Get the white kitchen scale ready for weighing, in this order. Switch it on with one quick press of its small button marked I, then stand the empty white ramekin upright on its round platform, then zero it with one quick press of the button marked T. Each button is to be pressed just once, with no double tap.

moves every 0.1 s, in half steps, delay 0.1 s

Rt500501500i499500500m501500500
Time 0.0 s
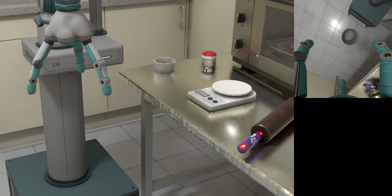C523 R454588492500600500588500548184t500394679i591553679m409553679e431480591

R512500512t500512500i490494500m510494500
R531502533502500502500
R550504552502500504500t500510499i491495499m509495499
R563506567504500506500t500507499i491495499m509495499
R569506573504500506500t500506500i490495500m510495500
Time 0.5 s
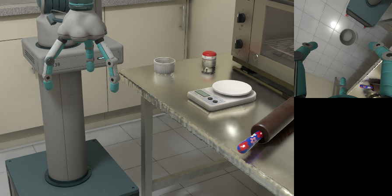C523 R463589503497600501588502548162t500409679i578545679m422545679e434478596

R571510573504500506500t500506500i490494500m510494500
R571510573506500506500t500506500i495497500m505497500
R569512573506500506500t500507500i496497500m504497500
R569512573506500504500t500508500i497498500m503498500
R571514573506500504500t500500501i493496501m507496501
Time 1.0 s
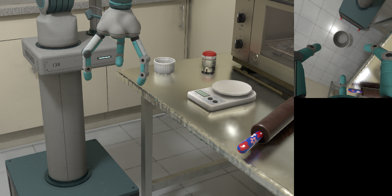C523 R483592524490599505588506548139t500420679i568539679m432539679e439477604

R573516573506500504500t500511501i479488499m521488499
R573518573506500504500t500502500i500500499m500500499
R571518571506500504500t500511499i492495499m508495499
R571518571506500506500t500497499i511506500m489506500
R571520571504500506500
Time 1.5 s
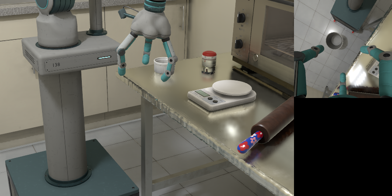C523 R502596544484598509587510548118t500428679i559533679m441533679e448479608

R569522571504500504500i508505500m492505500
R567522571506500504500
R567526571506500504500
R567530571506500504500
R567532571506500504500
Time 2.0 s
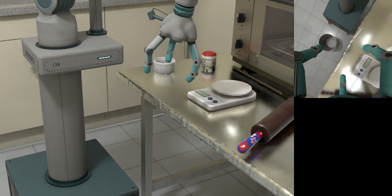C523 R521604564478597512586513549134t500423679i566538679m434538679e460484611

R564536565506500504500
R560540558506500504500
R546542544504500504500
R529538527504500502500
R514526513
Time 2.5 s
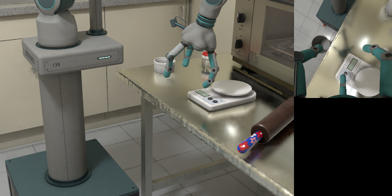C523 R535614578473595515586516549134t500423679i566538679m434538679e472494612

R504512504
R500502500500500500500
hold
hold
R506500496
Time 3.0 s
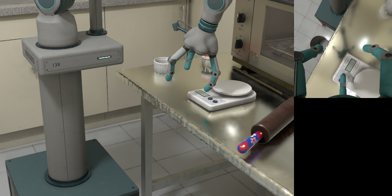C523 R535616579473595516586516549134t500423679i566538679m434538679e473494612

R516506493
R516512493
R508518496
R502522500
R500526500
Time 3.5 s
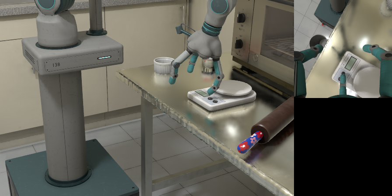C523 R538620578473595516586516549134t500423679i566538679m434538679e477498611

R502520500
R502510500
R500488502
R498464502
R500460500m499501500
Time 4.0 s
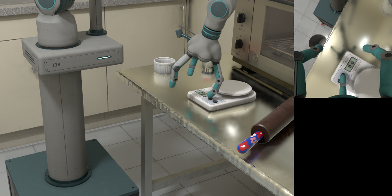C523 R538618578474595516586516549133t500423679i566538679m434538679e476497611

R498480500500500500500
hold
hold
R500498502
R495484518500500498500
R488472540498500496500
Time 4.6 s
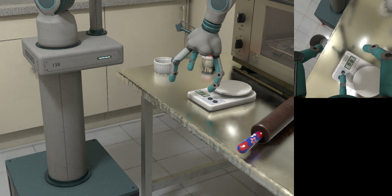C523 R538616578474595516586516549134t500423679i566538679m433538679e474495613

R481476565496500494500
R475486587494500492500
R474492595494500492500
R474496597494500492500
R474498597496500492500
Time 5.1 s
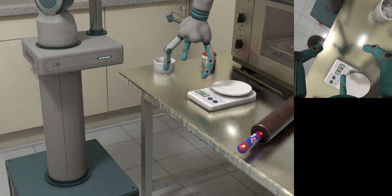C523 R532611599481597511587512549134t500423679i566538679m433538679e460483625

R474498597496500492500
R472502597496500492500
R472502595496500492500
R472504595496500492500
R474504595496500492500
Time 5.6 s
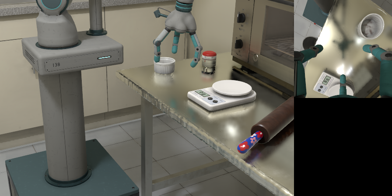C523 R525612626489599506587507548134t500423679i566538679m433538679e447477635

R474506595496500492500
R474508595496500492500
R474514591498500492500
R479520579498500492500
R486528555498500494500
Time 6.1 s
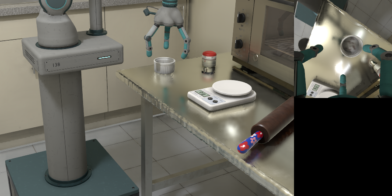C523 R518615651497600501588502548134t500423679i566538679m433538679e439475641

R491532532498500496500
R496522512
hold
hold
hold
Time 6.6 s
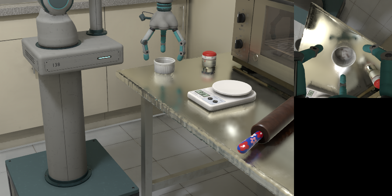C523 R516620657500600499588501548134t500423679i566538679m433538679e440476643

R510522496t500507500i494497500m506497500
R516542495t500513500i489494500m511494500
R510546496i489494500m511494500
R504536500i489494500m511494500
R500524500t500506500i490494500m510494500
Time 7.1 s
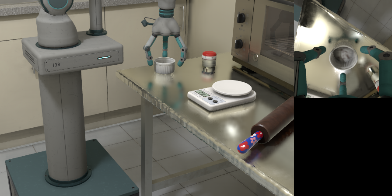C523 R519628657499600500588501548111t500435679i556533679m444533679e447480646

R498512500t500511500i490494500m510494500
R498506500t500511500i490494500m510494500
R500504500t500512500i490494500m510494500
Rt500512500i501500500m510494500
Rt500501500i499499500m502498500
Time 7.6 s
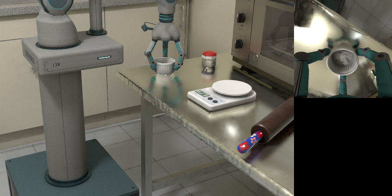C523 R519631657499600500588501548084t500446679i545526679m457525679e448480646

Rt500506498i491494497m507496497
Rt500512496i480488494m514490494
Rt500518495i476486492m520487492
R498498500
R500492498
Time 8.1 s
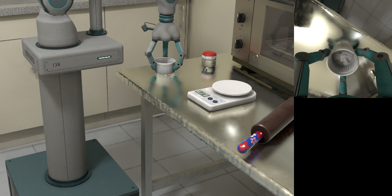C523 R519631657499600500588501548081t500448679i543525678m458524678e448480646

R502476496m521488493
R508458488
R525448467
R544448446
R557460432
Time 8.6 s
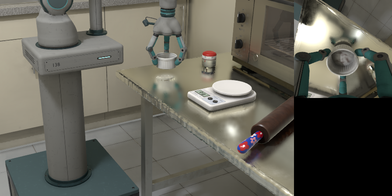C523 R523622652500600500588500548081t500448679i543525678m458524678e445478642

R559474424
R561480422
R563484422
R565486422
R565488422
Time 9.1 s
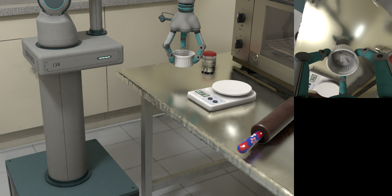C523 R539616631499600500588501548081t500448679i543525678m458524678e456481637

R565488422
R563490420
R563490420
R563492420
R563494420
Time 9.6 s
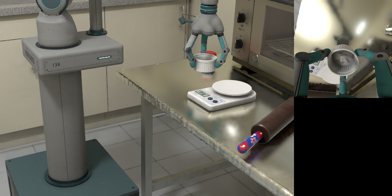C523 R557613609499600500588501548081t500448679i543525678m458524678e469489629

R563498420
R559502424
R553506432
R538516451
R523524471
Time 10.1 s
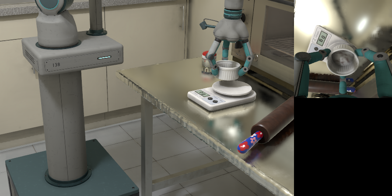C523 R573614589499600500588501548080t500448679i543525678m458524678e482501621

R510516488
hold
hold
R498500500500502498500
Ri478488493m521489493
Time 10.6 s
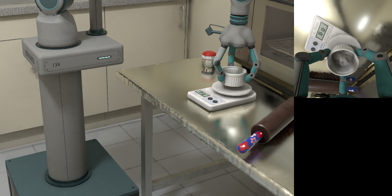C523 R576617586500600500588500548080t500448679i543525678m458524678e483503620

R500498500
hold
hold
R500508500500498500500
R500516500
R498518500
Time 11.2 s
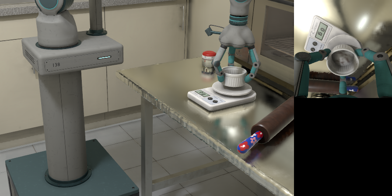C523 R576618586500600500588500548080t500448679i543525678m458524678e484504620

R500512500
R500508500
hold
hold
R500498500t500508498i489494497m511494497
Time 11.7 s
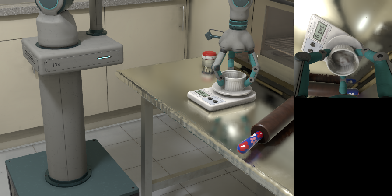C523 R576621586500600500588500548080t500448679i543525678m458524678e484505620

R500496500t500499500i499500500m501500500
R498494500t500498500i502501500m498501500
R498488500t500496500i503502500m497502500
R498466500t500490500i509505500m490506500
R492444498500500502500t500478500i520511500m479512500
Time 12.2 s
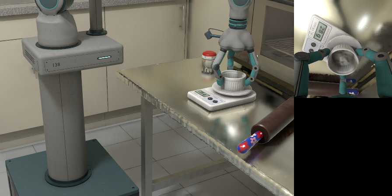C523 R575620586500600500588500548086t500446679i546527679m456526679e484504620

R470432487502500504500t500480500i519511500m479512500
R447434476506500508500m486508500
R429456467510500512500
R417484463509500518500
R411506461511500520500
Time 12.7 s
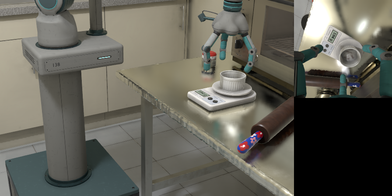C523 R562604581494600504588504548134t500423679i566538679m434539679e475494617

R415518463511500518500
R425532467511500518500
R441540474509500518500
R465544483507500516500
R490536492506500512500
